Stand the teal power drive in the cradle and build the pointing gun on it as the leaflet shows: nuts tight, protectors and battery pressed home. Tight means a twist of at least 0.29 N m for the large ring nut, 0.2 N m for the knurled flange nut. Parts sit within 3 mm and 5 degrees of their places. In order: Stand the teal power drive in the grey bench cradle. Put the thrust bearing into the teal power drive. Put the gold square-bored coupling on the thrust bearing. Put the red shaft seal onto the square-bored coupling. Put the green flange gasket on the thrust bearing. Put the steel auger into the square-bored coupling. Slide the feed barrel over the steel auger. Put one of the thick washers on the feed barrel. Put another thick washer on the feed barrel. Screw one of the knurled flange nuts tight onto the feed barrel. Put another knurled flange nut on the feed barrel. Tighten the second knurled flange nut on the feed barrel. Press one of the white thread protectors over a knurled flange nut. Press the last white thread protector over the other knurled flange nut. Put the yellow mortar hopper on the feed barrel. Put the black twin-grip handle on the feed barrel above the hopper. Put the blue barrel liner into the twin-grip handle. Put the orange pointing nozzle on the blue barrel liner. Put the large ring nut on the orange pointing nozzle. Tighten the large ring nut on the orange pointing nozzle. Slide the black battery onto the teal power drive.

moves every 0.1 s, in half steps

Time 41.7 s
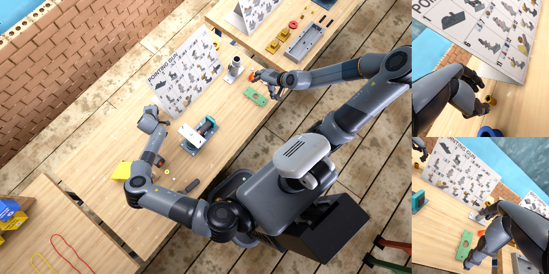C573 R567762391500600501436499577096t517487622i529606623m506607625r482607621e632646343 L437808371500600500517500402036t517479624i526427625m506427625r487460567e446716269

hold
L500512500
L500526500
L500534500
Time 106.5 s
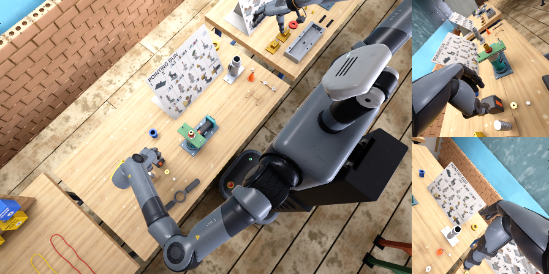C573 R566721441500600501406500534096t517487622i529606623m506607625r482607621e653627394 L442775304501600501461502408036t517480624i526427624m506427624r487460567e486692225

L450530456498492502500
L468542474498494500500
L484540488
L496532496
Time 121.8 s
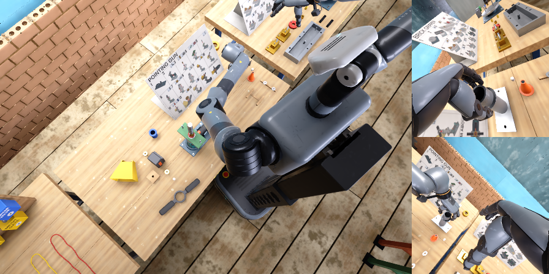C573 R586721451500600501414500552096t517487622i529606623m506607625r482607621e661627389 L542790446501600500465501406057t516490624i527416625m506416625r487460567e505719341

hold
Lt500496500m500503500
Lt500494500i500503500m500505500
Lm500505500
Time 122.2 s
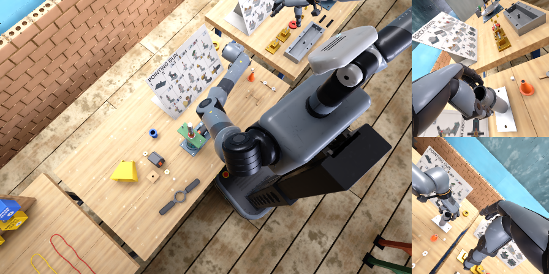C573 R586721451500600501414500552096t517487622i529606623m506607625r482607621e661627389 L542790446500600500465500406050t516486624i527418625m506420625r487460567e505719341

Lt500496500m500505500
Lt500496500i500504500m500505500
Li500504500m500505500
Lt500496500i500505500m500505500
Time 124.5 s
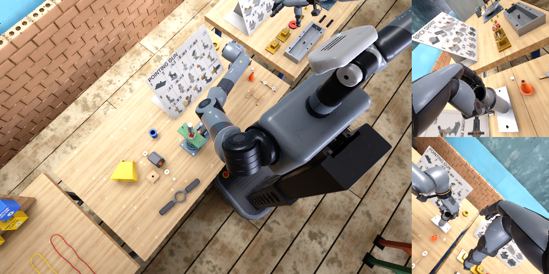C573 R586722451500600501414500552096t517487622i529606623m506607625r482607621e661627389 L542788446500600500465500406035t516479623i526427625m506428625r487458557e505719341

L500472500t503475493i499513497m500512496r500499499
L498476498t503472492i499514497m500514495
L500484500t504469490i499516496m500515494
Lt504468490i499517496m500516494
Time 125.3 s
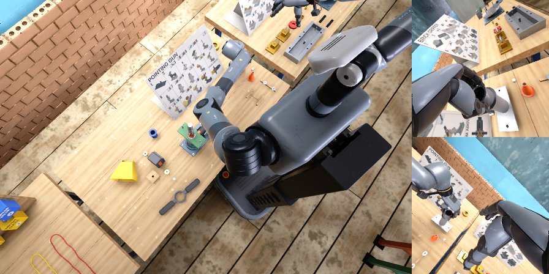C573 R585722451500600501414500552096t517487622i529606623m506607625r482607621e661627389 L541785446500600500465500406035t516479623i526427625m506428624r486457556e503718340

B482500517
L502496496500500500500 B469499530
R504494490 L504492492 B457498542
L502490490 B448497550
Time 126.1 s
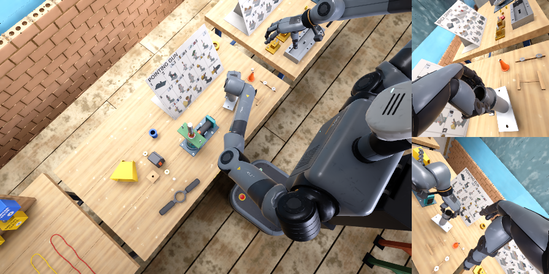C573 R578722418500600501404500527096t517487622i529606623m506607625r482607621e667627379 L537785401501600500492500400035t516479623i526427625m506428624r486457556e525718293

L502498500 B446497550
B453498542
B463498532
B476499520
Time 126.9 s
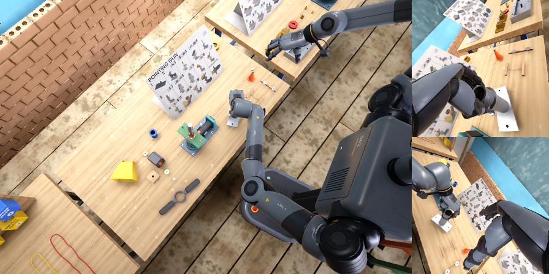C573 R578722403500600501401500515096t517487622i529606623m506607625r482607621e672627374 L539785380501600500504500400035t516479623i526427625m506428624r486457556e545718268

hold
hold
hold
hold
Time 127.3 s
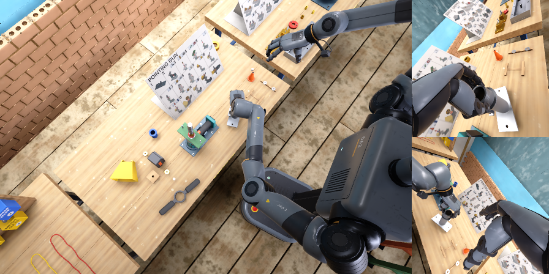C573 R578721402500600501401500515096t517487622i529606623m506607625r482607621e672627374 L540784380500600500504500400035t516479623i526427625m506428624r486457556e545718268

hold
L500482500500498500500 B500500500
L500460498500494500500
L498434496500488500500
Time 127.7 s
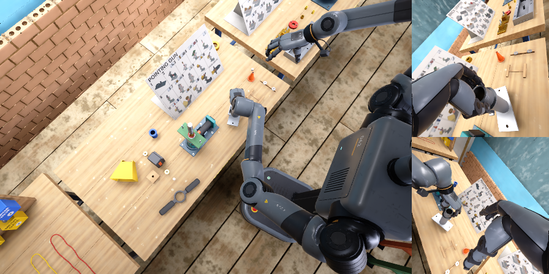C573 R578722402500600501401500515096t517487622i529606623m506607625r482607621e672627374 L539779380501600500508500400035t516479623i526427625m506428624r486457556e544718267

L492414494500484500500
L484402488500478500500
L474398482500474500500
L462402474500470500500
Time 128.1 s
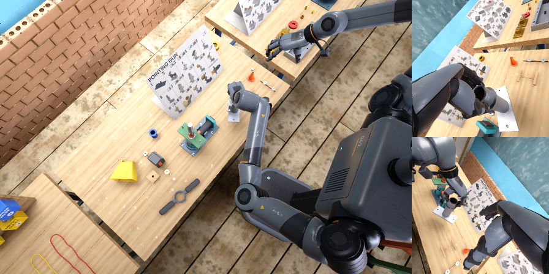C573 R578722402500600501401500515096t517487622i529606623m506607625r482607621e672627374 L535758377501600501525501403035t516479623i526427625m506428624r486457556e539716263

L452408466500468500500e468480480
L442416460498466500500e462472476
L436424456498466500500e466476476
L432430454498464500500e474482476
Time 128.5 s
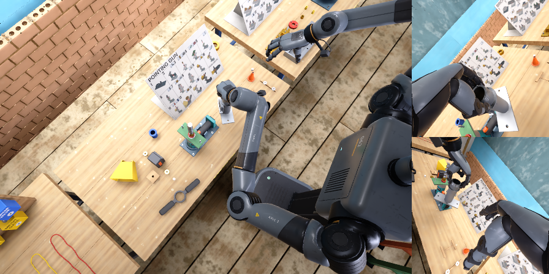C573 R578722402500600501401500515096t517487622i529606623m506607625r482607621e672627374 L522741368501600501549500413035t516479623i526427625m506428624r486457556e532712257

L430430452500464500500e478484480
L430430452500464500500e478482482
L430432452498464500500e480478486
L428430452498462500500e480476490
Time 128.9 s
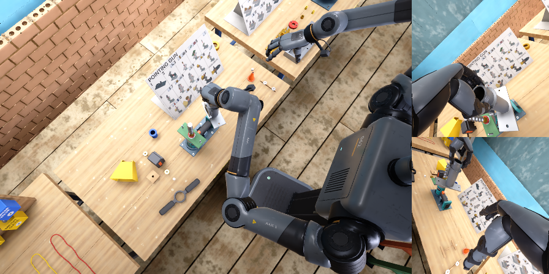C573 R578721402500600501401500515096t517487622i529606623m506607625r482607621e672627374 L507727357501600501571500429035t516479623i526427625m506428624r486457556e527708253

L428430452498462500500e478470490
L430432452498464502500e474462488
L432432454500466502500e476460490
L438440456500468500500
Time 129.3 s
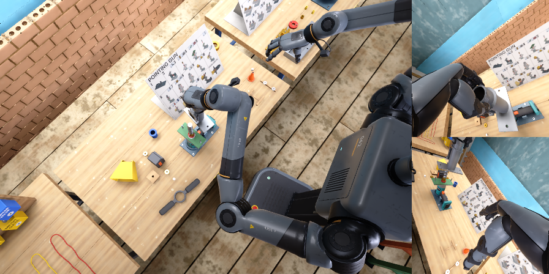C573 R578722402500600501401500515096t517487622i529606623m506607625r482607621e672627374 L492713347501600501587500451035t516479623i526427625m506428624r486457556e522701251

L448452462498472500500
L462474474498480500500
L474502482500486500500
L488538490
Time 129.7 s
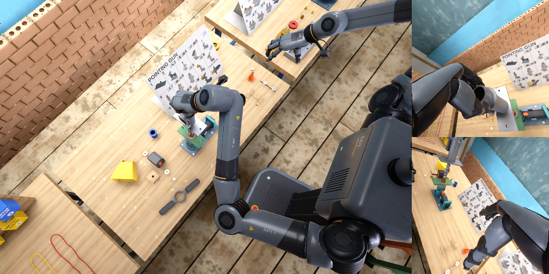C573 R578722402500600501401500515096t517487622i529606623m506607625r482607621e672627374 L484710341501600501593499463035t516479623i526427625m506428624r486457556e521699250

L496570496
L500590498
L502598500
L502588500
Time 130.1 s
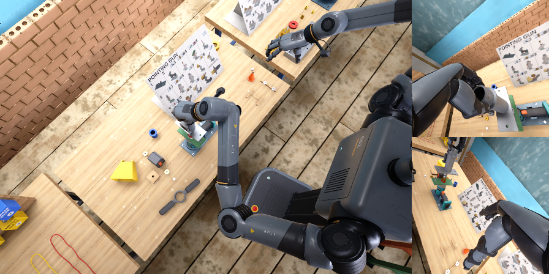C573 R578722402500600501401500515096t517487622i529606623m506607625r482607621e672627374 L484730341501600500593499463035t516479623i526427625m506428624r486457556e524707246

L502572500
L502550498
L502530498
L502514500
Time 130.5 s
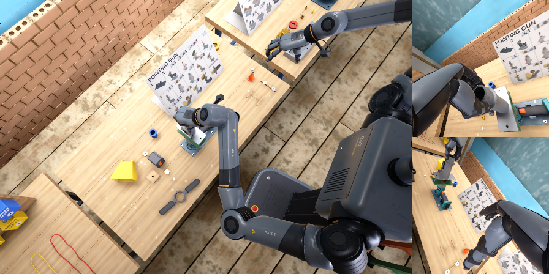C573 R578722402500600501401500515096t517487622i529606623m506607625r482607621e672627374 L484740341501600501593499463035t516479623i526427625m506428624r486457556e527711245

hold
hold
hold
hold
L498498498498500502500
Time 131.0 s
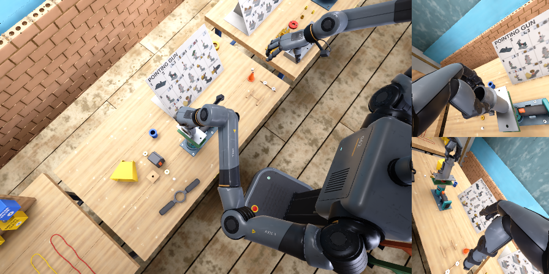C573 R578722402500600501401500515096t517487622i529606623m506607625r482607621e672627374 L484741341501600501593499463035t516479623i526427625m506428624r486457556e527712245

L498500500496502502500
L500502500
L502504500498502500500
L502506500
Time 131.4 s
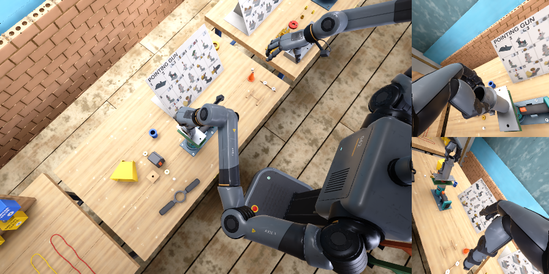C573 R578722402500600501401500515096t517487622i529606623m506607625r482607621e672627374 L484742341500600498593499462035t516479623i526427625m506428624r486457556e527711245

L500508500t503468489i499516496
L500510498
L500514498
L498498500500500500500
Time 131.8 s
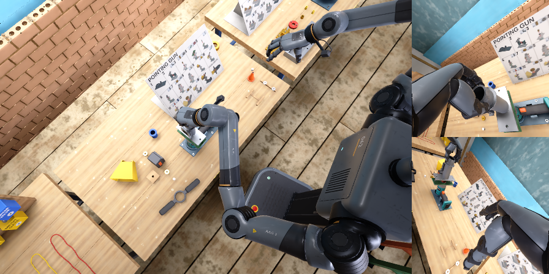C573 R578721402500600501401500515096t517487622i529606623m506607625r482607621e672627374 L484742342500600499593500462034t516478623i526427625m506428624r486457556e527712245

hold
hold
hold
hold
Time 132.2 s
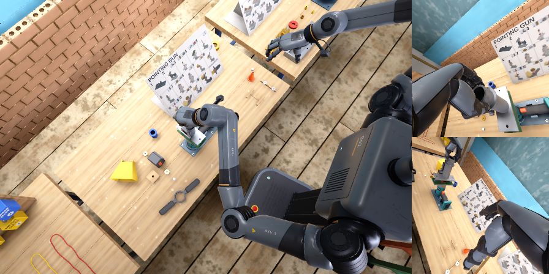C573 R578722402500600501401500515096t517487622i529606623m506607625r482607621e672627374 L484742342500600499593500462034t516478623i526427625m506428624r486457556e527712245

L502500498
hold
L502496498498500500500
L502494498
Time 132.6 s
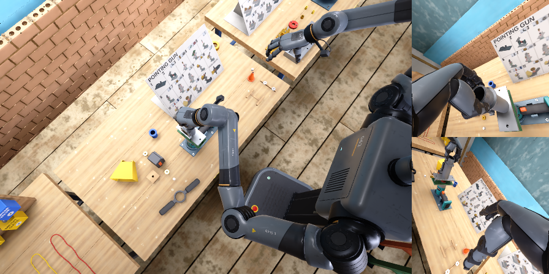C573 R578722402500600501401500515096t517487622i529606623m506607625r482607621e672627374 L484742341500600498593499462034t516478623i526427625m506428624r486457556e527712245

L504494498
L504494496
L504498496
L502502498
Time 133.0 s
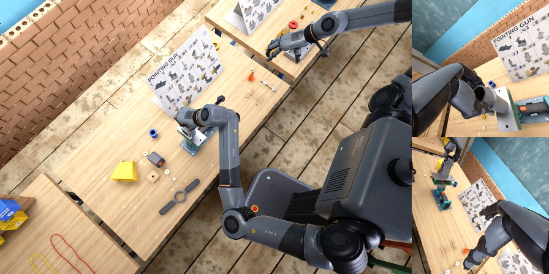C573 R578721402500600501401500515096t517487622i529606623m506607625r482607621e672627374 L484742341500600498593499462034t516479623i526427625m506428624r486457556e527712245

L500506500
L500510500498500500500
L500514500
L498498500500500500500
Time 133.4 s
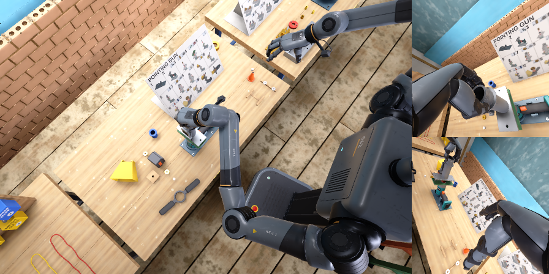C573 R578721402500600501401500515096t517487622i529606623m506607625r482607621e672627374 L485742341499600498593500462034t516479623i526427625m506428624r486457556e527712245

L498498500
L498500500
hold
hold
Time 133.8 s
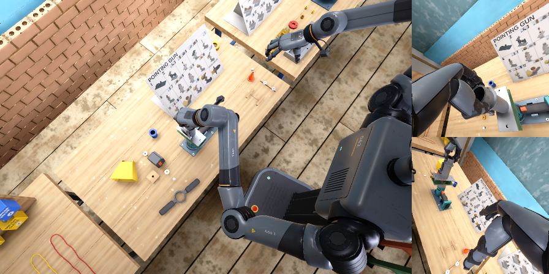C573 R578722402500600501401500515096t517487622i529606623m506607625r482607621e672627374 L484743341500600498593499462034t516479623i526427625m506428624r486457556e527712245

hold
hold
L500496500
L500494502
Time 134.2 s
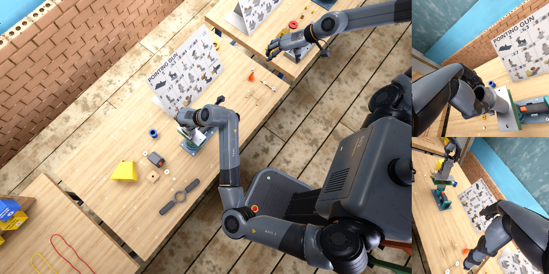C573 R578722402500600501401500515096t517487622i529606623m506607625r482607621e672627374 L484743341500600498593500462034t516479623i526427625m506428624r486457556e527712245

hold
L502496500
L502500500
L502506500
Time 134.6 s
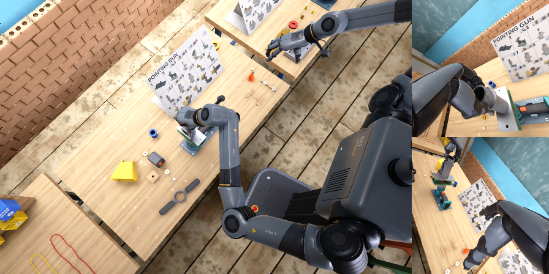C573 R578721402500600501401500515096t517487622i529606623m506607625r482607621e672627374 L484743341500600498593500462034t516479623i526427625m506428624r486457556e527712245

L500508500
L500508498
L502508498
L502508498
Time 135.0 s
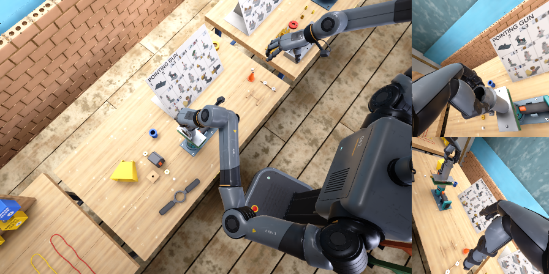C573 R578722402500600501401500515096t517487622i529606623m506607625r482607621e672627374 L484745341500600498593500462034t516479623i526427625m506428624r486457556e528713245

L502508500
L500508500
L500508500
L502508500
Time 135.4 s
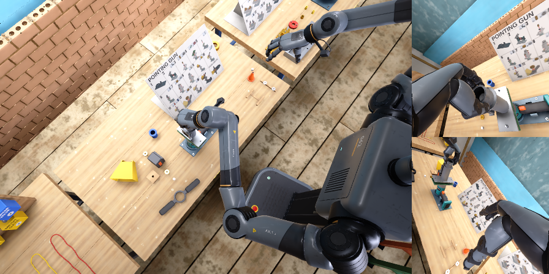C573 R578722402500600501401500515096t517487622i529606623m506607625r482607621e672627374 L484748341500600498593499462034t516479623i526427625m506428624r486457556e528713245

L502508500
L500508498
L500506498
L500506500
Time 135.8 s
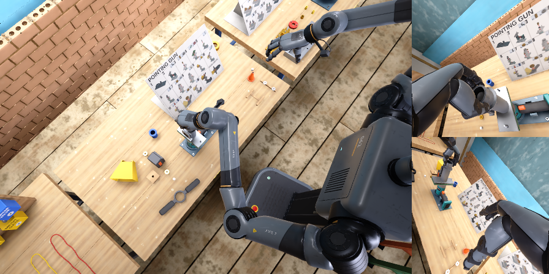C573 R578722402500600501401500515096t517487622i529606623m506607625r482607621e672627374 L484750341500600498593500462034t516479623i526427625m506428624r486457556e529714245

L502508500
L502508500
L502506500
hold
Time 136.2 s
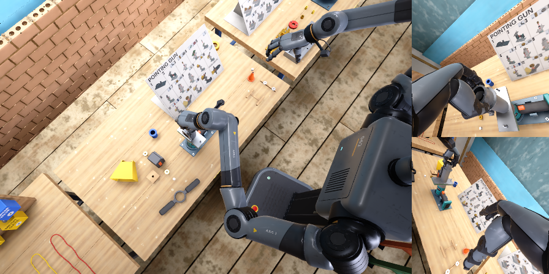C573 R578721402500600501401500515096t517487622i529606623m506607625r482607621e672627374 L484751341499600498593500462034t516479623i526427625m506428624r486457556e529715245

hold
L500502498
hold
Rm500498500
Rm500481499r501490501
Rm500456486r504458495
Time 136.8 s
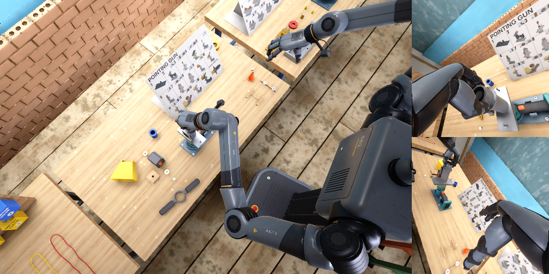C573 R578722402500600501401500515096t517487622i529606623m506594624r483600622e672627374 L484751341499600498593500462034t516478623i526427625m506428624r486457556e529715245

Ri500499500m500445464r505437468
Rm500459458r504449449
Rm500482469r501477455
Rr500497477
